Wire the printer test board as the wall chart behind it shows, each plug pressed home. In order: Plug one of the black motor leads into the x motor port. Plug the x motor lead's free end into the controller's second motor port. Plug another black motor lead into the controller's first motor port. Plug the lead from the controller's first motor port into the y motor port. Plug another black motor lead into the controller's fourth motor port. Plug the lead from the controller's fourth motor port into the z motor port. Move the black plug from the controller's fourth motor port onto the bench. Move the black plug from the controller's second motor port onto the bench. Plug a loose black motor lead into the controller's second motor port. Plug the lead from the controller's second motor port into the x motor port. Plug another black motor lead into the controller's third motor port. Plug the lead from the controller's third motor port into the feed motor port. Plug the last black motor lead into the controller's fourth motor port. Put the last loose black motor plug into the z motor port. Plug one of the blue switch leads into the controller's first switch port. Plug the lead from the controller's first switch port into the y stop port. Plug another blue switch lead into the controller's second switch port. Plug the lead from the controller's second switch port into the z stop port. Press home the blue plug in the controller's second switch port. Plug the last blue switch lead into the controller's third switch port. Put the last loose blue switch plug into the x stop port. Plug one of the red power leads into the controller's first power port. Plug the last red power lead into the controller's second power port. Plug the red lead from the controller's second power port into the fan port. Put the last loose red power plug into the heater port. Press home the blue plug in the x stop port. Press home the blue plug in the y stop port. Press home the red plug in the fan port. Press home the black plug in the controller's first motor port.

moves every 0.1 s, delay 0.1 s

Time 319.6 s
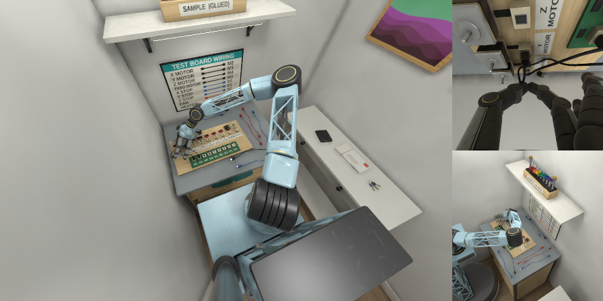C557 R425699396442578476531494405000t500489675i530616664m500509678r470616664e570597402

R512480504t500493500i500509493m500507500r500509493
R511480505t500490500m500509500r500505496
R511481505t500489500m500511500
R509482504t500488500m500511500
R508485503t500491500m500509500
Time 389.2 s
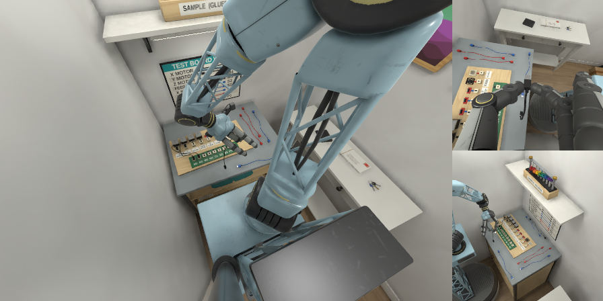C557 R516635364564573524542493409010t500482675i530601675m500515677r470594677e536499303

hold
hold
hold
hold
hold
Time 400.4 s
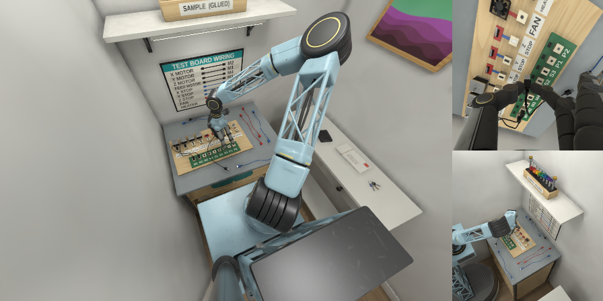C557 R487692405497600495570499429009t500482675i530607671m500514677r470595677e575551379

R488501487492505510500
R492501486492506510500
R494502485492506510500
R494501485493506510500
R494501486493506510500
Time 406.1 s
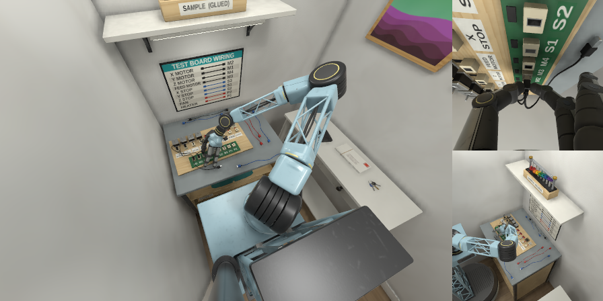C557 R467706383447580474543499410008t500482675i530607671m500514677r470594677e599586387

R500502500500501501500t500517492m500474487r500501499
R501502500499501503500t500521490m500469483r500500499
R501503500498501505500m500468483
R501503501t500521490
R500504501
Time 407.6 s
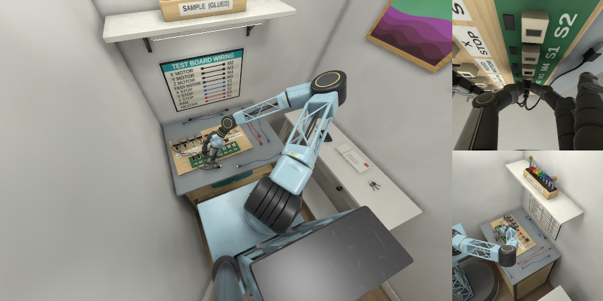C557 R468709383442577473542499409007t500484674i530607671m500514676r470594676e604594386

R499499501
R499498501
hold
hold
hold
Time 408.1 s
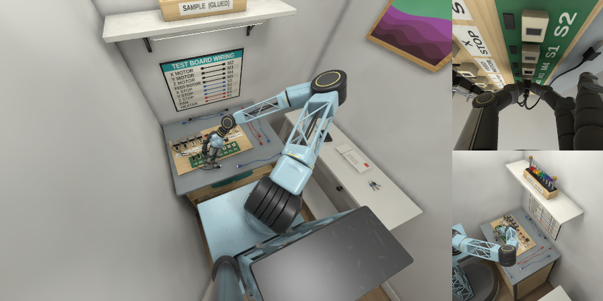C557 R468708383443577473542499409007t500484674i530607671m500514677r470594676e604593386

R500499501t500511496m500483493
R500500500t500501500i500501500m500499500
Rt500499500m500501500
R500499500
R502496501t500499499i500500501
R504492502i500500501m500501500r500502499
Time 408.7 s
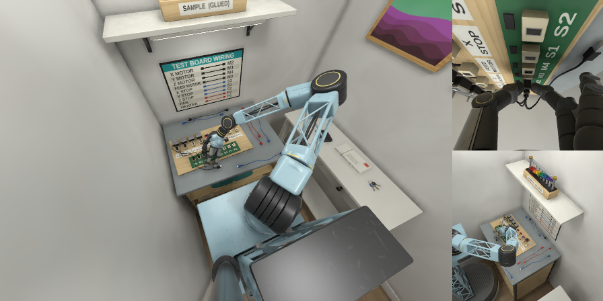C557 R468708383442577473542499409012t500481675i530607671m500516677r470594676e605593386

R507486503i500501500
R510481504t500499500i500502499m500501499
R514471506t500495501i500508494m500505500r500512494
R515464506i500512491r500519489
R510474504t500495501i500513490m500505501
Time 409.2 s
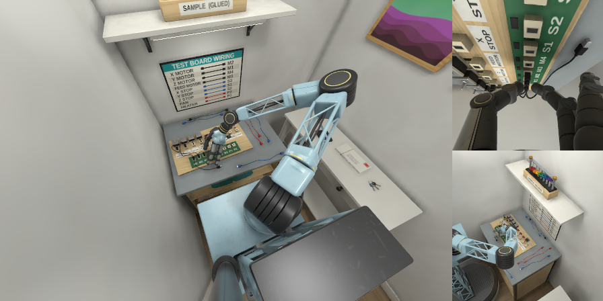C557 R472700385443577473542499409015t500480674i530609670m500518677r470599674e610589381

R503490502i500510492r500513492
Rr500509494
Ri500503497r500508493
Ri500502498r500505495
Ri500502498
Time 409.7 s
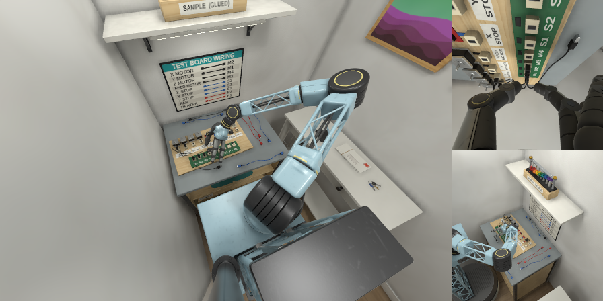C557 R474693386442577473542499409024t500475675i530622659m500523678r470621660e614587377

R503498500501500498500i500504496r500502498
R508495499503500493500
R512492497506500489500r500501500
R512492495507500487500i500504496
R513493492507500486500
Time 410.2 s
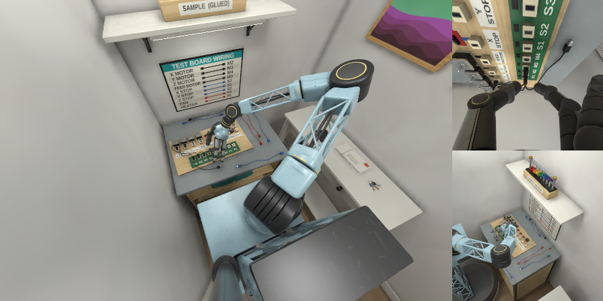C557 R477692386449583476542500409024t500475675i530622659m500523678r470625656e609576376

R515495490506500485500i500503497
R514496488507499485500
R512498487507499485500
R511499487507500485500
R509498487506500485500
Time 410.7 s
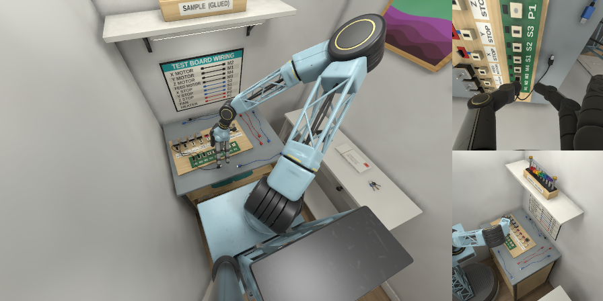C557 R485690381471595487542501409024t500475675i530621660m500523678r470625657e589547369

R507499487506500485500
R506502486507500485500i500503497
R505504486507500485500e448479495
R504505486506500485500
R505508487506500485500i500503497e454496506
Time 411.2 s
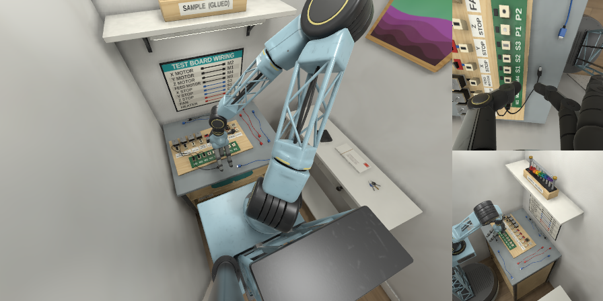C557 R490690374496600499542501409024t500475675i530620661m500523678r470625657e562529364

R505510487507500485500
R504511487507500485500
R503511487506500485500i500503497
R503511487506500485500
R502512487507500485500i500503497
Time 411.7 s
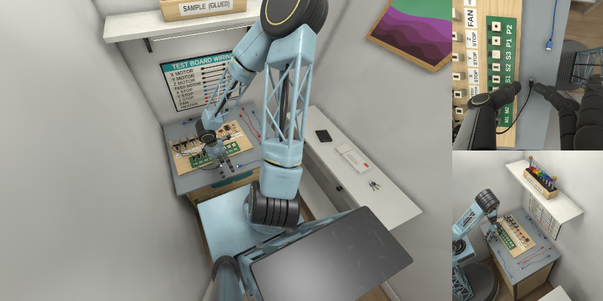C557 R493695368521597510542501409024t500475675i530619662m500523678r470625657e538529367

R502512487507500485500i500503497
R501512488507500484500i500503497
R500512487506500484500
R497513485506500485500i500505496e446534514
R496515486506500485500i500506495
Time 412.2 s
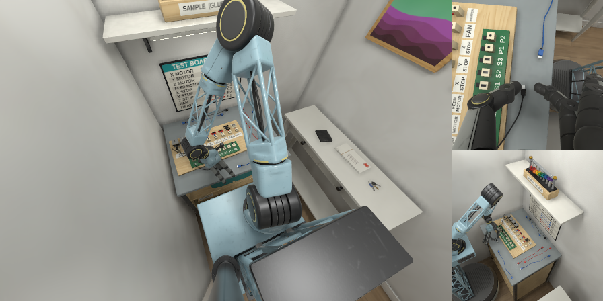C557 R494701362545586522542501409024t500475675i530615665m500523678r470625657e512540373

R495517488507500485500
R494520491506500486500i500505496
R495523493506500487500i500505496
R497522497504500490500i500505496
R497516498503500493500i500504496
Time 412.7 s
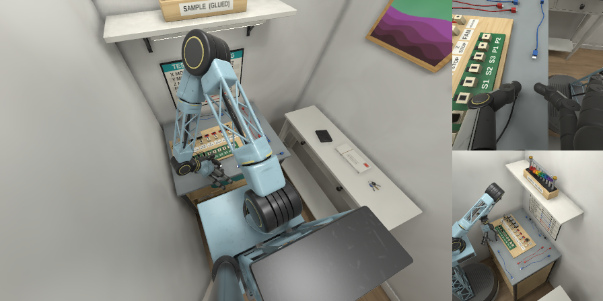C557 R492711357566568531542500409024t500475675i530622660m500523678r470625657e481564378

R498508499502500496500
Ri500503497
Ri500503497
hold
hold
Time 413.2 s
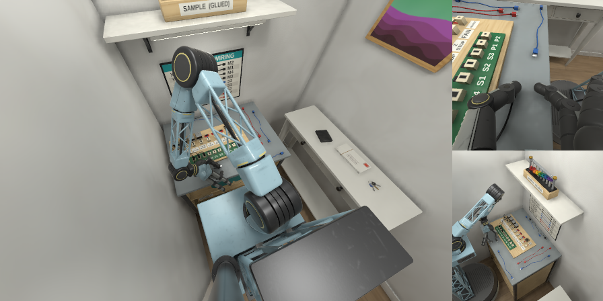C557 R491714357570564533542500409024t500475675i530621660m500523678r470625657e477568378

R499501501e503502503
R499503502i500503497
R500504502
R501504501
R501504500t500499501i500503497
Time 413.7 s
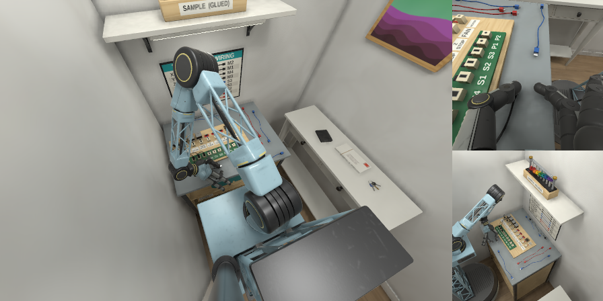C557 R491715357569564533542500409024t500475675i530619662m500523678r470625657e477569378

hold
R503504499t500498501i500503497
R504504497i500507494
R504504496i500507494
R503504496t500499501i500505496
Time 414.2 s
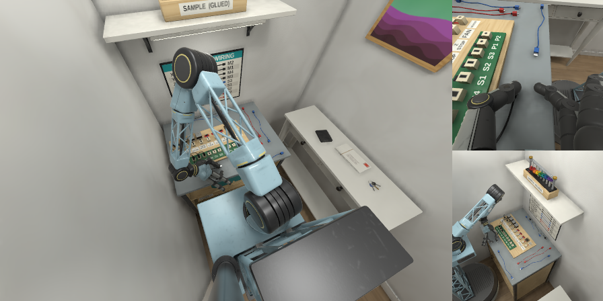C557 R491715357569564534542502409026t500474675i530620661m500523678r470625657e476569378

R503503495t500500501i500503497
R503503495
R503503495
R503504495t500503500i500503497
R503504494t500504500
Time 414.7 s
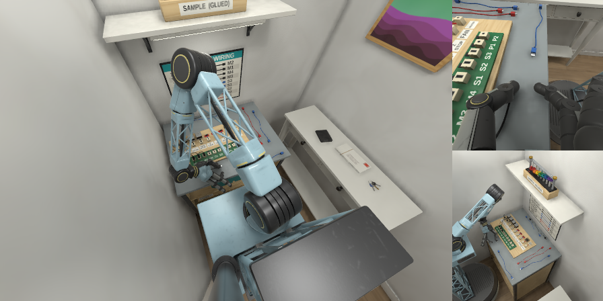C557 R492715355569564534543502410029t500471677i530622659m500523678r470625657e475569377

R503505493t500505499
R503505494i500504496
R503502496t500502500
R502500497t500501500
R501501497t500499500
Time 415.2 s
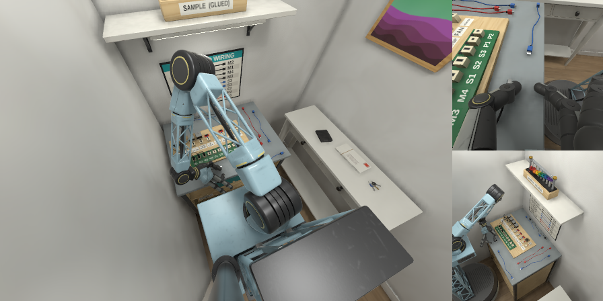C557 R494716352569564533542501409024t500476676i530622659m500523678r470625657e474570377

hold
hold
hold
R500497501
R500494503
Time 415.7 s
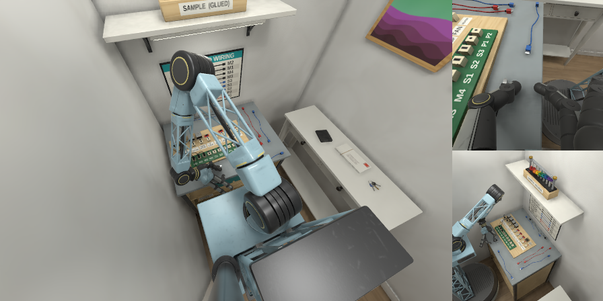C557 R494716351569564533542500409025t500475676i530622659m500523678r470625657e474571378

R498494507
R497496511
R495499512e507499504
R496501511
R497504507
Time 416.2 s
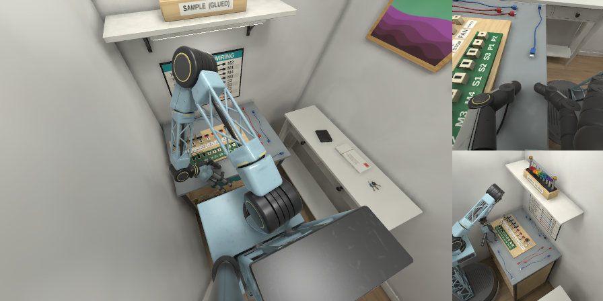C557 R492714355569564532542500409025t500475676i530622659m500523678r470625657e477568378

R498505504
R499505501
R500505500t500498500
R500505499
Rt500497501
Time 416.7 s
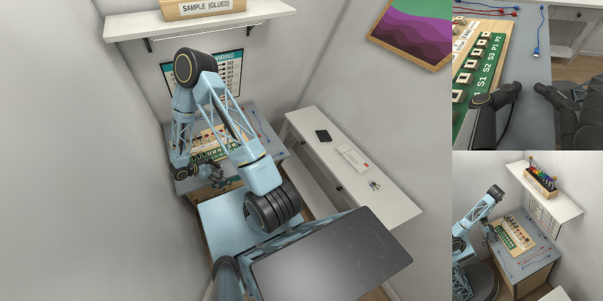C557 R491715358570564533542501409023t500476675i530622659m500523678r470625657e477569379

hold
Rt500497502
hold
Rt500496502
hold
R500504499
R500503498t500495502
R501502497
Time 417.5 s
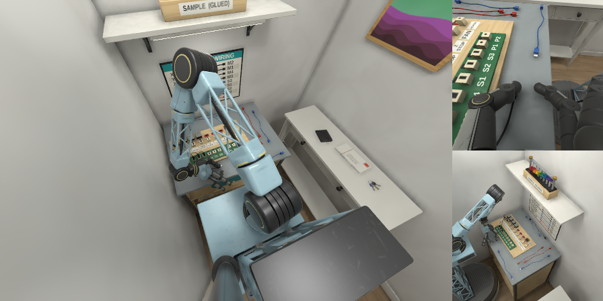C557 R491715357570564533542502409024t500475676i530622659m500523678r470625657e476569378

R501502496
R501502496
R502502496
R502502496
R502502496t500501500
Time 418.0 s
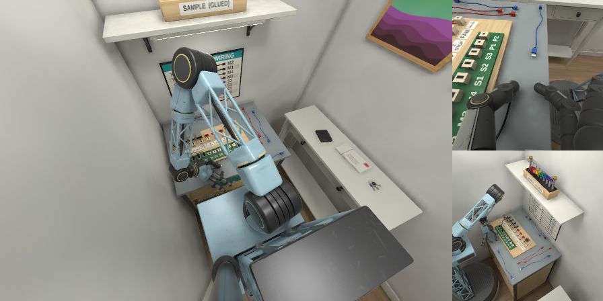C557 R492714356569564533542501409030t500470677i530622659m500523678r470625657e476569378

R502502496t500503499
Rt500504499
Rt500505499
Rt500505499
Rt500505499
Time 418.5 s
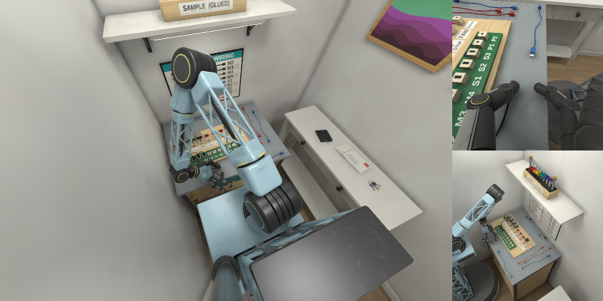C557 R493714355569564533542501409026t500473676i530622659m500523678r470625657e476569378

hold
R500502500
hold
Rt500499500
Rt500498500
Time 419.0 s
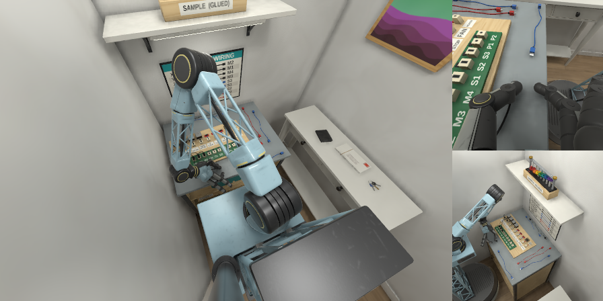C557 R493715355569564533542500409022t500477675i530622659m500523678r470625657e476569378

Rt500497500
R501500498t500496501
R502501497
R502501496t500497501
R501501496
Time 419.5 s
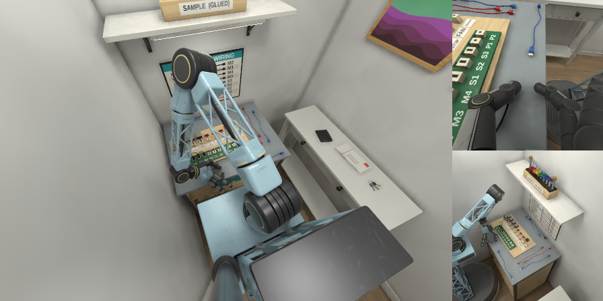C557 R493715354569564533542500409025t500475676i530622659m500523678r470625657e476569378

R501501497
R501501497t500501500
Rt500501500
hold
hold
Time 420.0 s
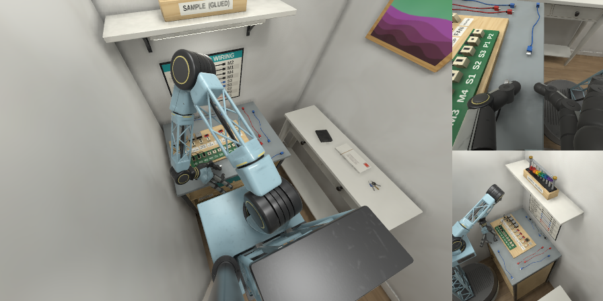C557 R493716352569564533542500409025t500474676i530622659m500523678r470625657e475570378

hold
hold
R500496501
R500493503499498501500
R500492506499495502500
R500493510498493502500
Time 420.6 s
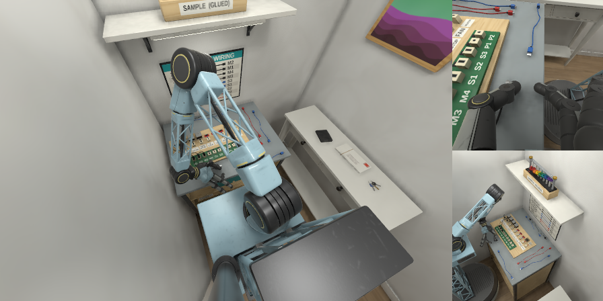C557 R493714353569565533543500410025t500474676i530622659m500523678r470625657e476568377

R497496513498491503500e511489501
R496499515498491504500
R496503516498492503500
R496506515499493503500
R497508510499495502500
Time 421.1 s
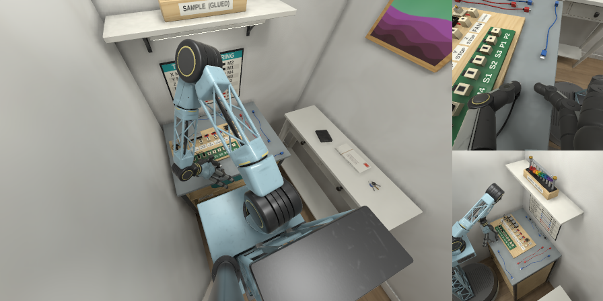C557 R492713360560569540556499417025t500475676i530622659m500523678r470625657e481563377

R498508506500497501500
R499508503
R500507502
R500505501
hold
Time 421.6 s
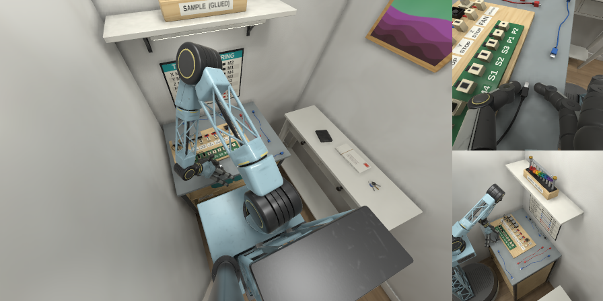C557 R491717363557570542560500420025t500475676i530622659m500523678r470625657e480566379

hold
hold
hold
R500501499
R500502499
R501501498
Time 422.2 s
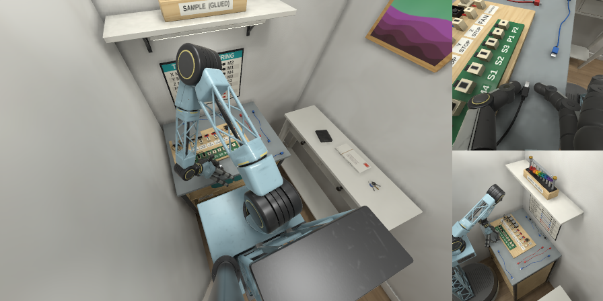C557 R491718363557571542560500420025t500475676i530622659m500523678r470625657e480566379

R502499497
R502498497
R501498497
R501498497
R502498496
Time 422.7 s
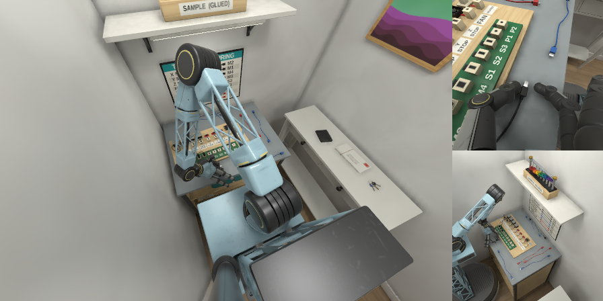C557 R491717362557571542560500420025t500474676i530622659m500523678r470625657e479566378

R502498495
R502498495e502500502
R502498495
R502499495
R501500495
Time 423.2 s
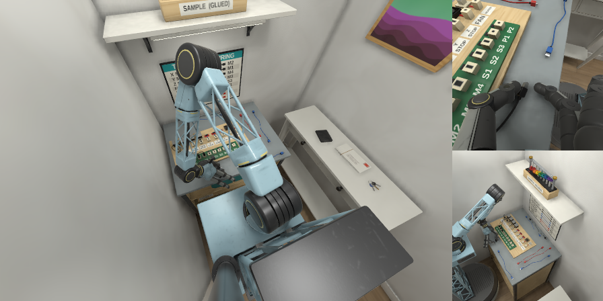C557 R492717360557571542560500420025t500474676i530622659m500523678r470625657e480566378

R501500496
R501500498
hold
hold
hold
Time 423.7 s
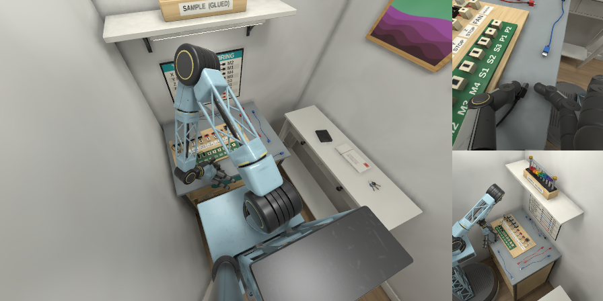C557 R492717358557571542560500420025t500474676i530622659m500523678r470625657e479566378

R500500499
hold
R501499498
R502498497
R502498496
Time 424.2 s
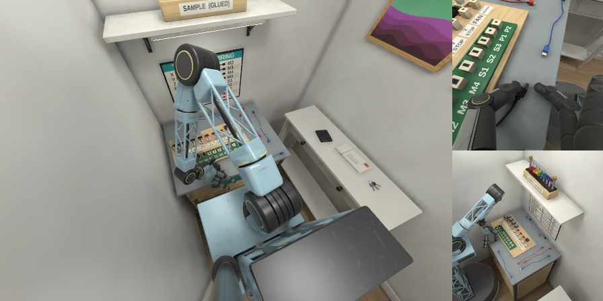C557 R493716357557571542560500420025t500474676i530622659m500523678r470625657e479566378

R501499495
R501499495
R501499496
R501499496
R501499497
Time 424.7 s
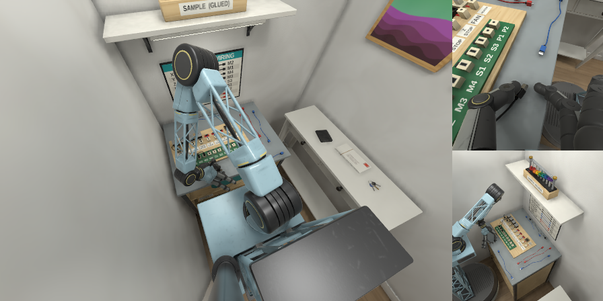C557 R493716355557571542560500420025t500474676i530622659m500523678r470625657e478566377

R501499498
hold
hold
hold
R500501500
R499502500
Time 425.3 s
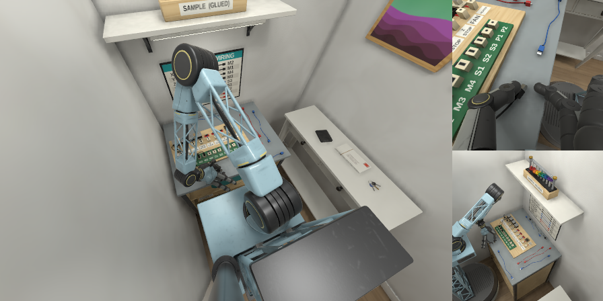C557 R493715354557571542560500420025t500474676i530622659m500523678r470625657e477566377

R499502499
R499502499
R500502498
R499501498
R499500497
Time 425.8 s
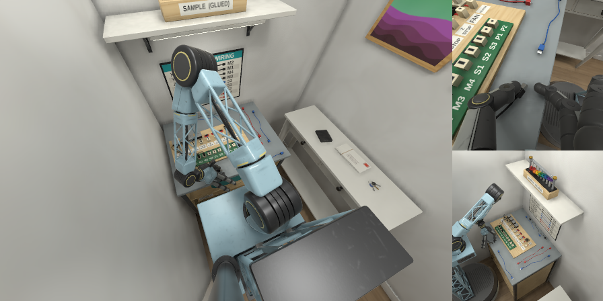C557 R493716354557570542560500420025t500475676i530622659m500523678r470625657e476567377

R500500496
R500500495t500499500
R500501494
R500501495
R500501497
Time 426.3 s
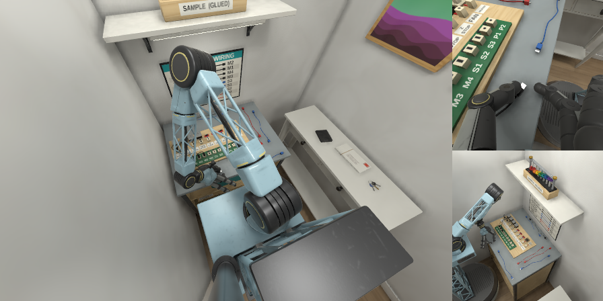C557 R493716352557570542560500420025t500475676i530622659m500523678r470625657e475567376

R500501499499500500500
hold
hold
R499500500499502500500
R497499501499504499500t500501500
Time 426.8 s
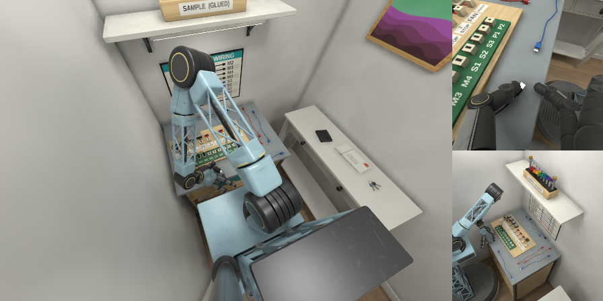C557 R493716351557571542559500420026t500474676i530622659m500523678r470625657e475567376

R496499502499509499500e508502506
R495499501500514498500
R494500502500517498500
R494501502500517497500
R495501503500517497500
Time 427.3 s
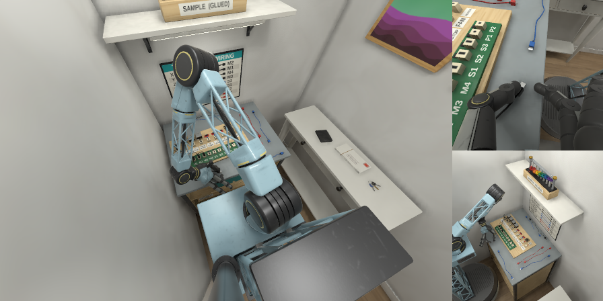C557 R491716351566569529541498409025t500475676i530622659m500523678r470625657e479568379

R495501503500517497500e512508511
R495501503500517498500
R495502504500516498500
R495503506500513498500
R496504506499511498500
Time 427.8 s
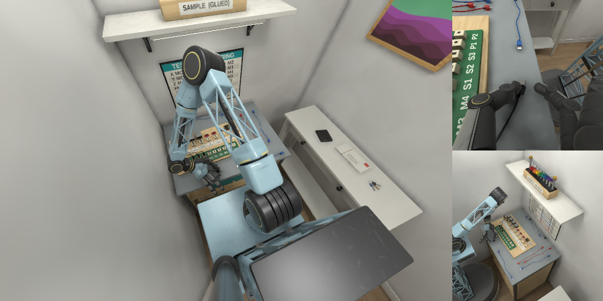C557 R488715352574566510515497401025t500475676i530622659m500523678r470625657e483571383

R497505505499508499500t500499500
R498505504500505499500
hold
R499501501500501500500
R500500500
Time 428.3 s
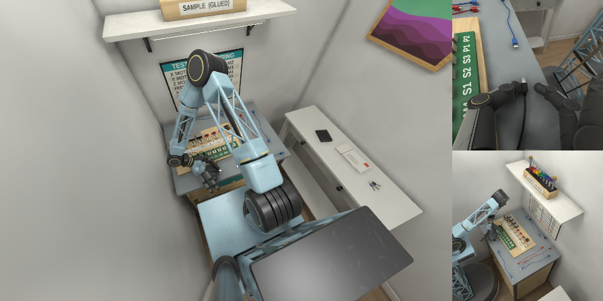C557 R487718354577564500502497400026t500474676i530622659m500523678r470625657e485574386

Rt500501500
hold
hold
hold
hold
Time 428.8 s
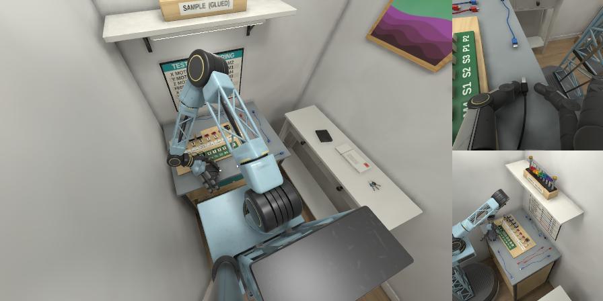C557 R487718354576565499502497400025t500474676i530622659m500523678r470625657e486574386

R499500502501495501500
R497500503501491501500
R497501502501490501500
R498502501500492501500
R499501500
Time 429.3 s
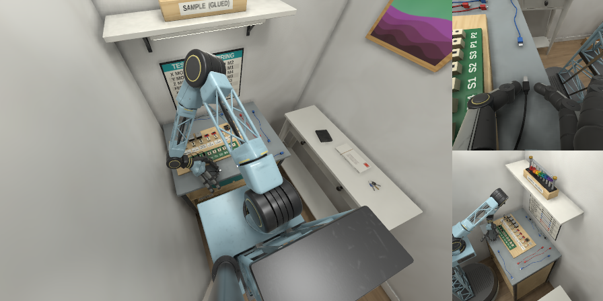C557 R486718356575565507511498401025t500475676i530622659m500523678r470625657e483573384

Rt500499500
hold
Rt500501500i500503498m500499500
Rt500504500m500496500
hold
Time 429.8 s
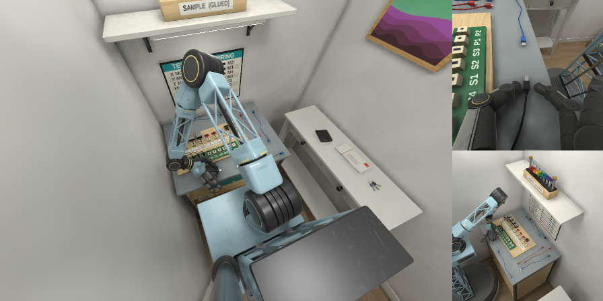C557 R485718356575566510515498401024t500475675i530623658m500522678r470625657e482573384

R500501500500500500500t500504500m500496500
Rt500504500m500496500
Rt500502499i500500501m500497499
Rt500506498i500495504m500491497r500497502
Rt500511496i500493506m500485494r500493506
